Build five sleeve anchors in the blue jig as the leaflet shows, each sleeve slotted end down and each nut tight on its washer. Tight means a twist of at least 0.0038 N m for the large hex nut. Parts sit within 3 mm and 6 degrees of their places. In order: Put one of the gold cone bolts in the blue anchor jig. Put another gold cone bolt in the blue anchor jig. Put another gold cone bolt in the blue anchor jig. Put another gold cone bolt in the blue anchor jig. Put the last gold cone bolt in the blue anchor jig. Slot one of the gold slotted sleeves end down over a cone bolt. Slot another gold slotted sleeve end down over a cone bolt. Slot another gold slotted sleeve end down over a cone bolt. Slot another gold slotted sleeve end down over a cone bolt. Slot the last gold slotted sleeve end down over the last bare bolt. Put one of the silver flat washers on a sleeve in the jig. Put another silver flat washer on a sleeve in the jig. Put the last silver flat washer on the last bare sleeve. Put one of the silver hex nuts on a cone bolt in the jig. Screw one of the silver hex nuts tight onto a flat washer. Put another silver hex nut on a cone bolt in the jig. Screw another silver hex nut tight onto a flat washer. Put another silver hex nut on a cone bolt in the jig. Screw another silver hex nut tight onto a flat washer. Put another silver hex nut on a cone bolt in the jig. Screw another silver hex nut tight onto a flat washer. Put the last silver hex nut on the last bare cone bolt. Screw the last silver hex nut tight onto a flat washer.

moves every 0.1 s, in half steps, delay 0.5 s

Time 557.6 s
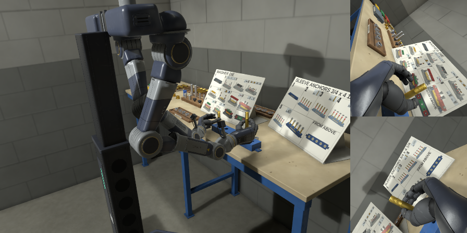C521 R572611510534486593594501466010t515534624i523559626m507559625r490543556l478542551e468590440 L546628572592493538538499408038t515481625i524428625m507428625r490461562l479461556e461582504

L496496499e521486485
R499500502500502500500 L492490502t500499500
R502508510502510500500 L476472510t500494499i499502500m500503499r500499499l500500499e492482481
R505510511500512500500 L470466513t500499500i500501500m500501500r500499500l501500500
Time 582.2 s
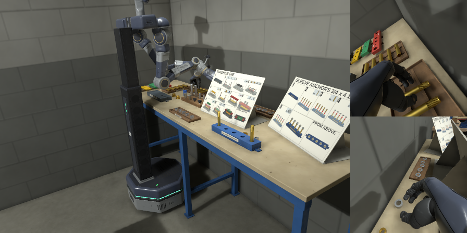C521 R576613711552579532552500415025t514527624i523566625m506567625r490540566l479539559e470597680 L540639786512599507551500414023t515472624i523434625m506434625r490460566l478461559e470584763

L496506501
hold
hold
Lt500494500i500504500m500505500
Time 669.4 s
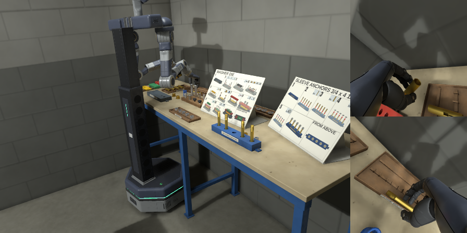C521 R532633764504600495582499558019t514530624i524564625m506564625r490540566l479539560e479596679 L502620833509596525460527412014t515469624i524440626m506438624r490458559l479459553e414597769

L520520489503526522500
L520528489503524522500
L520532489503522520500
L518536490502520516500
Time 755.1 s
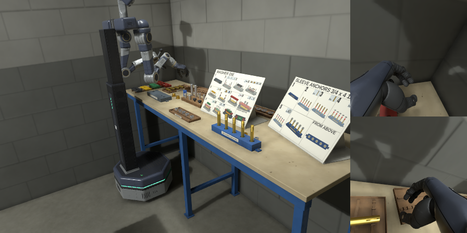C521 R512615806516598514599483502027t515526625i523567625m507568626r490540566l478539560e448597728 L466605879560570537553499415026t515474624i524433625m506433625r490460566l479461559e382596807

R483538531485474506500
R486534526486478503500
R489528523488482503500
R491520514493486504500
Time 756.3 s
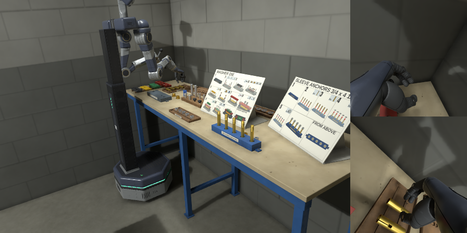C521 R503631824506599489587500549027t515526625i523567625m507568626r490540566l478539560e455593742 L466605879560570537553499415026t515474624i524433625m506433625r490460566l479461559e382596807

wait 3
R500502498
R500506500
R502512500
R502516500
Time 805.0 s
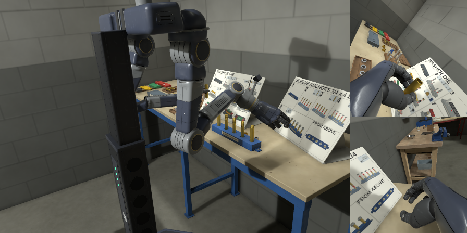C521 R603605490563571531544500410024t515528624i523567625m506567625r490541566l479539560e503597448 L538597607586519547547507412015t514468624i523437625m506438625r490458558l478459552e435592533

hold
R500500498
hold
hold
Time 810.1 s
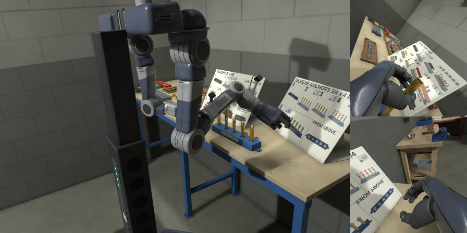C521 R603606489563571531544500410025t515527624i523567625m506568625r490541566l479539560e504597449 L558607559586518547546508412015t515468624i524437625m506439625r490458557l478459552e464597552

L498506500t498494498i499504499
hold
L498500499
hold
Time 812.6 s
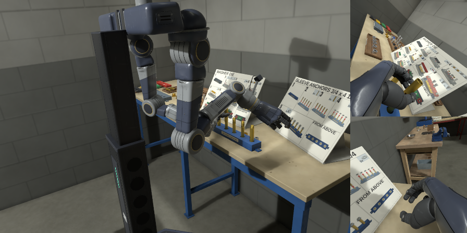C521 R603606489563571531544500410025t515527624i523567625m506568625r490541566l479539560e504597449 L558618559586519547546508412015t514468625i524438626m506439625r490458557l478459552e466597553

L498516500
L498514500
L498512499
L498510499
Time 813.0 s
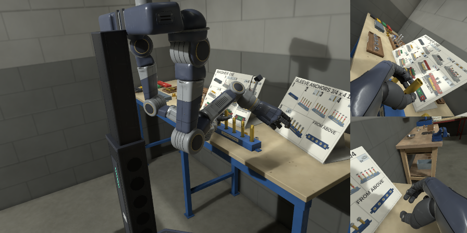C521 R603606489563571531544500410025t515527624i523567625m506568625r490541566l479539560e504597449 L558623559586519547546508412015t514468625i524438626m506439625r490458557l478459552e468597553

L498510500
L496512501
L496512501t499492498i499504499m500503499
L498508500t499493498i499503499
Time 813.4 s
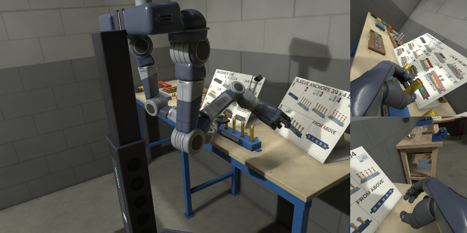C521 R603606489563571531544500410025t515527624i523567625m506568625r490541566l479539560e504597449 L558627559586519547546508412015t514468625i524438626m506439625r490458557l478459552e469596553

L500504500
L498502500
hold
hold
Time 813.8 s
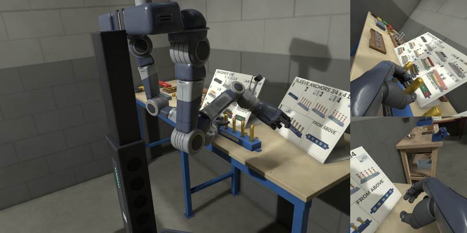C521 R603606489563571531544500410025t515527624i523567625m506568625r490541566l479539560e504597449 L557630559586519547546508412015t515468625i524438626m506439625r490458557l478459552e471596553

hold
hold
L498500500
hold
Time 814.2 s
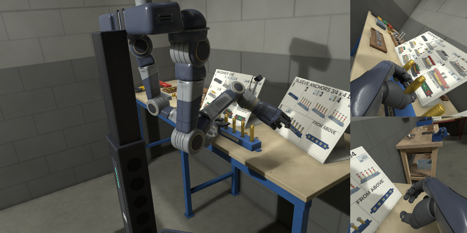C521 R603606489563571531544500410025t515527624i523567625m506568625r490541566l479539560e504597449 L558631559586519547546508412015t515468625i523438626m506439625r490458557l478459552e471596552

L498500500
hold
L498500500t499495498i500502499m500502499
Lt500498500i500501500m500501500
Lt500501500i500499500m500499500
Lt500502500i500497500m500497500
Lt500503500i500496500m500496500
Lt500504500i500495500m500495500
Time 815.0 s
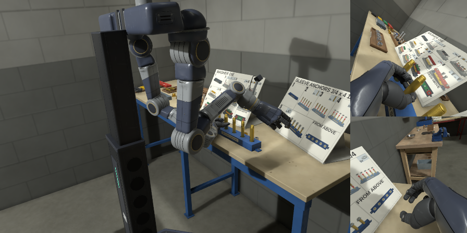C521 R603606489563571531544500410025t515527624i523567625m506568625r490541566l479539560e504597449 L558631559586519547546508412015t515468625i523438626m506439625r490458557l478459552e471596552

Lt500504500m500496500r500501504l500501503
hold
Lt500501500
Lr500500502l501502503
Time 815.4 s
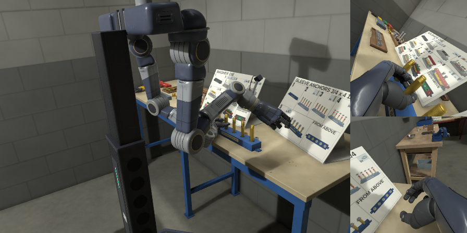C521 R603606489563571531544500410025t515527624i523567625m506568625r490541566l479539560e504597449 L558631559586519547546508412019t515471625i523436625m506437625r490458557l478459552e471596552

L498498499t500502500i500497500m500496501r500500502l501502503
L495496497
L491496496t500503500m500497500r500500502l500500502
L484494493r500500502
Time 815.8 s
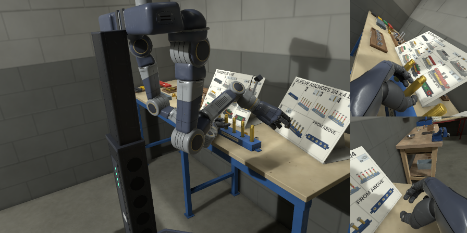C521 R603606489563571531544500410025t515527624i523567625m506568625r490541566l479539560e504597449 L558631559586519547546508412027t515475625i523432625m506433625r490459560l478460554e471596552

L479488489r500500502
L472484486l500499501
L468482485r500501501
L466474487498500500500
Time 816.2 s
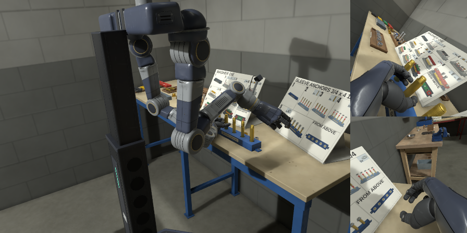C521 R603606489563571531544500410025t515527624i523567625m506568625r490541566l479539560e504597449 L557631559586519547546508412032t514476625i523430625m506429626r490459563l479462558e471596552

L465466492497500503500r500501501
L462456497497498505500
L461448501495498505500
L464448513494498508500
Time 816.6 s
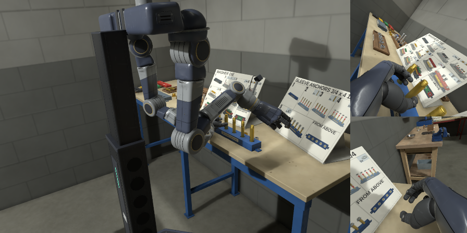C521 R603606489563571531544500410025t515527624i523567625m506568625r490541566l479539560e504597449 L552628557586519547546508412034t514478625i523429625m506429625r490459565l479461559e467597552

L467454526494498510500t501499500
L475462543493498512500
L483472559491496512500i501501500m500501500
L486482573489496515500
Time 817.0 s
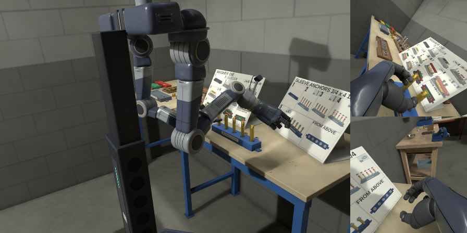C521 R603606489563571531544500410025t515527624i523567625m506568625r490541566l479539560e504597449 L544620555585523547547507412034t514478625i523429625m506429625r490460566l479461559e456597550

L490488582487498515500t500498500m500499500
L491488586487496515500t500499500i500501500m500501500
L491488586488496517500t500498500m500500501
L491488584488496517500m500502500
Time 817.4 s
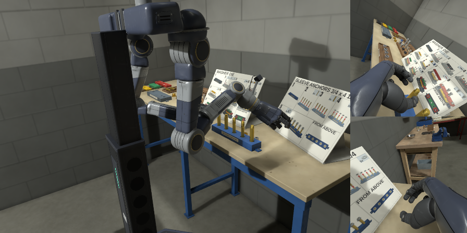C521 R603606489563571531544500410025t515527624i523567625m506568625r490541566l479539560e504597449 L538611563582534546547505412033t515477625i523429625m506429625r490460566l479461559e442595546

L491488584488496517500m500501500
L493488586488496517500i500501500m500502500
L493488584488496517500t500498500m500501500
L493490574487498515500t500499500i500502500m500502500
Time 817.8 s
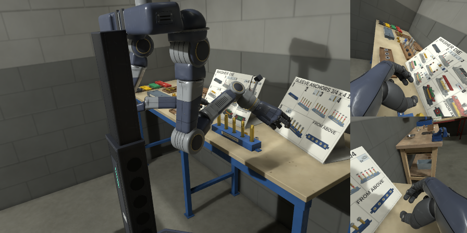C521 R603606489563571531544500410025t515527624i523567625m506568625r490541566l479539560e504597449 L537609581576548544549503413031t515476625i524430625m506429625r490460566l479461559e435593541

L494492561491498512500i500501500
L496494544494498510500
L496496528495498505500
L496496511
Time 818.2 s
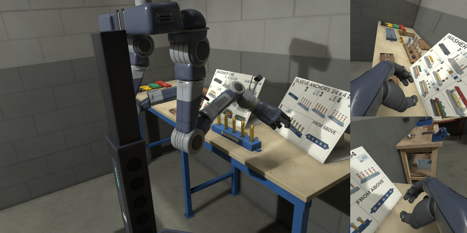C521 R603606489563571531544500410025t515527624i523567625m506568625r490541566l479539560e504597449 L535607603566564540552501414028t515475625i524431625m506431626r490460566l479461559e442595539

hold
L498498499
hold
hold
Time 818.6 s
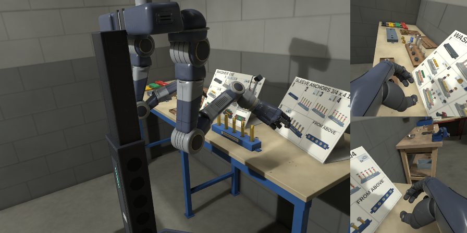C521 R603606489563571531544500410025t515527624i523567625m506568625r490541566l479539560e504597449 L535606613561570537552500415026t515474625i524432625m506433625r490460566l479461559e449596541

B500503500
B500508500
B501514500
L495500503500500500500 B501520500
L495502505 B501526500
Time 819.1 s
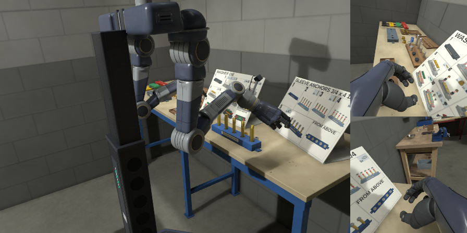C521 R603606489563571531544500410025t515527624i523567625m506568625r490541566l479539560e504597449 L534606614560571537553499415026t515474625i524432625m506433625r490460566l479461559e450596542

B501531500
B501536500
B501541500
B501546499
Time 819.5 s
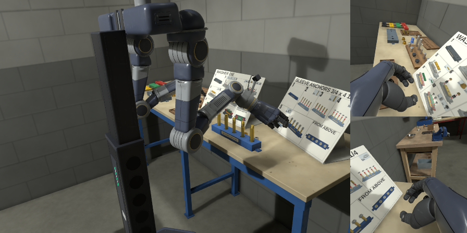C521 R601606494563571531544501410025t515527624i523567625m506568625r490541566l479539560e501597454 L532606618560571537553500415026t515474625i524432625m506433625r490460566l479461559e447596547

B501550499
B502553500
B502557500
B502560500
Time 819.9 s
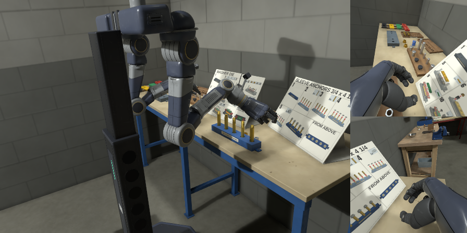C521 R594606506563571531544501410025t515527624i523567625m506568625r490541566l479539560e496597464 L526606630560571537553500415026t515474625i524432625m506433625r490460566l479461559e442596557

B502563500
B502565500
B501567499
B502568499
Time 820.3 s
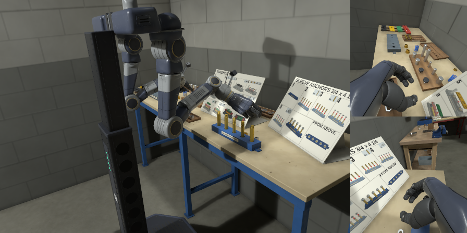C521 R584606526563571531544500410025t515527624i523567625m506568625r490541566l479539560e486597483 L515606651560571537553500415026t515474625i524432625m506433625r490460566l479461559e432596576

B502568500
B502568500
B502569500
B502568500
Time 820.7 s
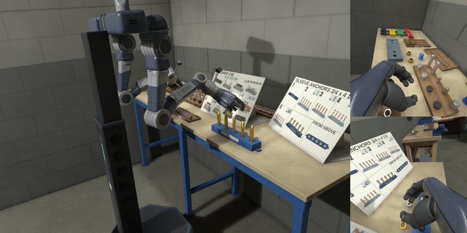C521 R569606555563571531543500410025t515527624i523567625m506568625r490541566l479539560e470597515 L501606679560571537553500415026t515474625i524432625m506433625r490460566l479461559e416596608

B502566500
B502564499
B502563499
B502560500
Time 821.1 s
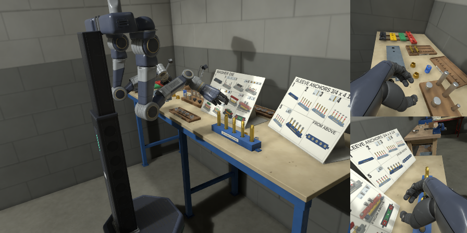C521 R557606579563571531543500410025t515527624i523567625m506568625r490541566l479539560e459597535 L489606703560571537552500415026t515474625i524432625m506433625r490460566l479461559e406596629

L500498498 B501556500
B501553500
B502549500
B502545500
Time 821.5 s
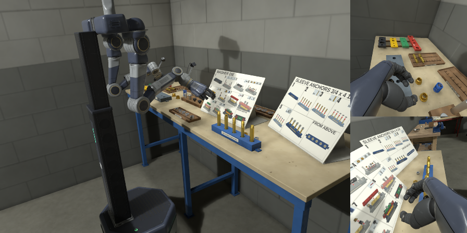C521 R543606605563571531543500410025t515527624i523567625m506568625r490541566l479539560e446597562 L475606730560571537552500415026t515474625i524432625m506433625r490460566l479461559e392596655

B501540500
B501535500
B501530500
B500525499
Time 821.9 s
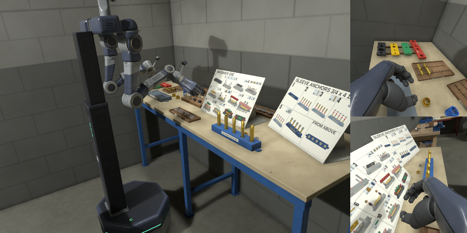C521 R532606627563571531543500410025t515527624i523567625m506568625r490541566l479539560e434597584 L464606752560571537552499415026t515474625i524432625m506433625r490460566l479461559e381596678

B500519499
B501513500
B501507500
B500504500
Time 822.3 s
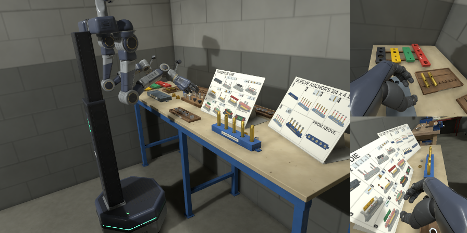C521 R524606643563571530543500410025t515527624i523567625m506568625r490541566l479539560e426597601 L456606768560571537552499415026t515474625i524432625m506433625r490460566l479461559e372596694

B502507500
B507515500
B511525500
B514535500
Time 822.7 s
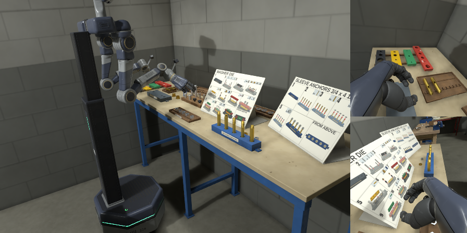C521 R521605649564571530543500410025t515527624i523567625m506568625r490541566l479539560e422597609 L453606774561571537552499415026t515474625i524432625m506433625r490460566l479461559e368596702

B517543500
B519549500
B521554500
B523557499
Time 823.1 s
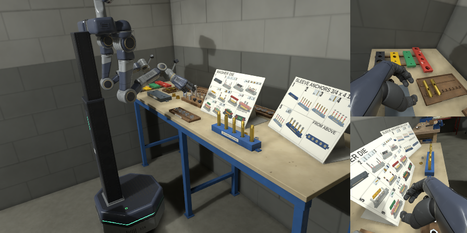C521 R520606652563571531543501410025t515527624i523567625m506568625r490541566l479539560e421597613 L453605777560571537552500415026t515474625i524432625m506433625r490460566l479461559e368596706

B525560499
B525561500
B524561500
B524559500
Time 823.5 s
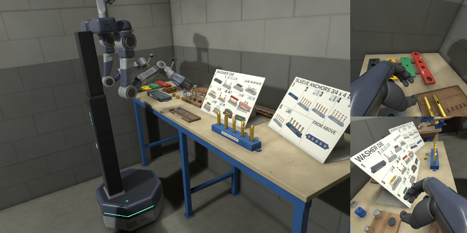C521 R517606679563571531543500410025t515527624i523567625m506568625r490541566l479539560e418597639 L449606804560571537552500415026t515474625i524432625m506433625r490460566l479461559e365596732

B523555500
B520550499
B518545499
B515538500
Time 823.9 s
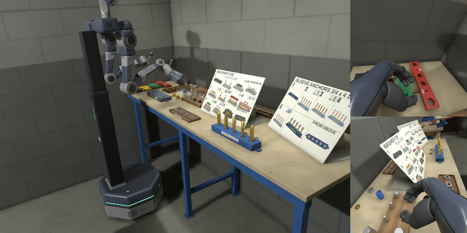C521 R515606704563571530543500410025t515527624i523567625m506568625r490541566l479539560e415597661 L447606829560571537552500415026t515474625i524432625m506433625r490460566l479461559e362596754

B512529500
B508520500
B504511500
hold
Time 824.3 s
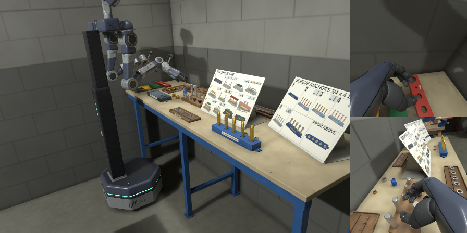C521 R511606732564571530543500410025t515527624i523567625m506568625r490541566l479539560e412597692 L444606857561571536552499415026t515474625i524432625m506433625r490460566l479461559e359596786

hold
hold
hold
hold
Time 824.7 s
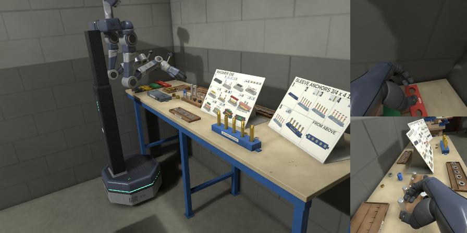C521 R510606743564571530543500410025t515527624i523567625m506568625r490541566l479539560e410597703 L443606868561571536552499415026t515474625i524432625m506433625r490460566l479461559e357596796

hold
hold
hold
hold
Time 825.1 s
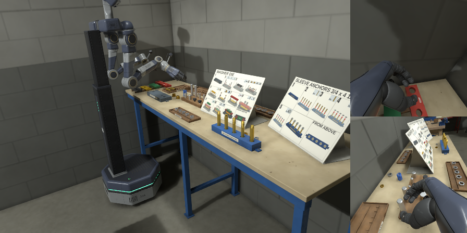C521 R510606741564571530543501410025t515527624i523567625m506568625r490541566l479539560e410597702 L443606867561571537552500415026t515474625i524432625m506433625r490460566l479461559e358596796

R495500503498496500500
R491502512494492501500
R487504524490486502500
R483504531486480503500
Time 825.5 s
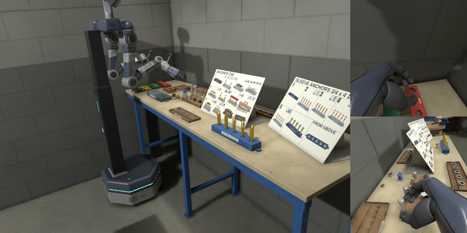C521 R510606742564571530543500410025t515527624i523567625m506568625r490541566l479539560e410597703 L443606867561571536552500415026t515474625i524432625m506433625r490460566l479461559e358596796

R478506538485474506500
R475508543483470506500
R474508547481468507500
R473508550481468507500
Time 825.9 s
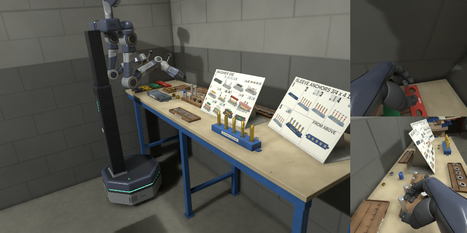C521 R509606744562572531547498412025t515527624i523567625m506568625r490541566l479539560e410597702 L443606867561571536552500415026t515474625i524432625m506433625r490460566l479461559e358596796

R473508550481468505500
R473508550481468505500
R474508547481470507500
R474508547481470507500
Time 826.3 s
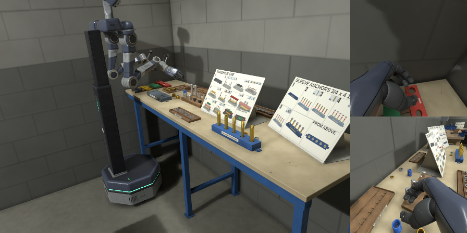C521 R503608755550580533567489426025t515527624i523567625m506568625r490541566l479539560e411597701 L443606867561571537552500415026t515474625i524432625m506433625r490460566l479461559e358596796

R472508548481468507500
R472508548481468507500
R472506548481468505500
R472508548481470505500
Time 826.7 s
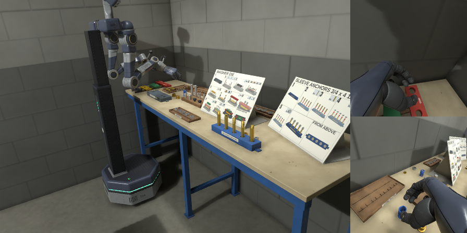C521 R497611766538587531583482446025t515527624i523567625m506568625r490541566l479539560e413597703 L443606867561571536552500415026t515474625i524432625m506433625r490460566l479461559e358596796

R475508549481470507500
R473508550481468507500
R473508550481468507500
R473510550481470507500
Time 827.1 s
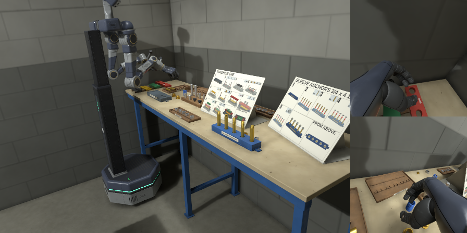C521 R491613777527593525594480471025t515527624i523567625m506568625r490541566l479539560e416597706 L443606867561571536552500415026t515474625i524432625m506433625r490460566l479461559e358596796

R474510547481470507500
R477514542481470507500t500501500
R479522540483470506500t500500501
R480530536483472506500t500501500
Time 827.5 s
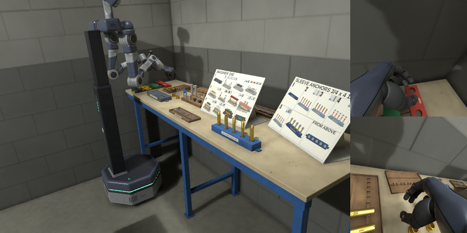C521 R486615786519597517598482494025t515527624i523567625m506568625r490541566l479539560e419597710 L443606867561571536552500415026t515474625i524432625m506433625r490460566l479461559e358596796

R481536531485474506500t499500500m500499500
R481538531484474504500t500500499
R484534526486476503500
R489528521489480505500
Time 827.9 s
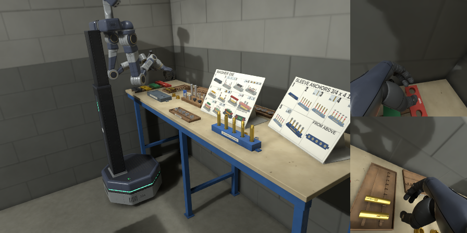C521 R480618796511599505597488519025t515527624i523567625m506568625r490541566l479539560e424597717 L443606867561571536552500415026t515474625i524432625m506433625r490460566l479461559e358596796

R491520514493486504500
R492512508496492501500
R497506503
hold
